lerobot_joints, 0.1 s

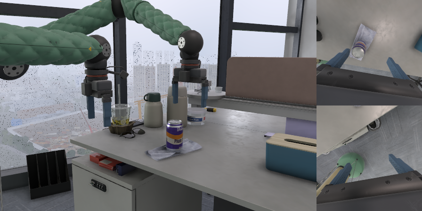R joints 95 0 -90 99 94 -88 24, 580 299 160, 0 1 -100, 97 -26 0, 110. L joints -29 124 12 99 118 -66 -74, 718 598 188, 0 0 -100, 100 -1 0, 110. Torso joints 535. Camera 1232 -209 358, -62 76 -19, 77 63 0
{"right_j1.pos": 95.2, "right_j2.pos": 0.2, "right_j3.pos": -90.5, "right_j4.pos": 98.9, "right_j5.pos": 94.5, "right_j6.pos": -88.2, "right_j7.pos": 23.7, "right_grip.pos": 100, "left_j1.pos": -28.9, "left_j2.pos": 123.9, "left_j3.pos": 12.1, "left_j4.pos": 99.3, "left_j5.pos": 117.5, "left_j6.pos": -66.1, "left_j7.pos": -74.5, "left_grip.pos": 100, "t1.pos": 534.9}

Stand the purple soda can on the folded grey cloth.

{"done": true}
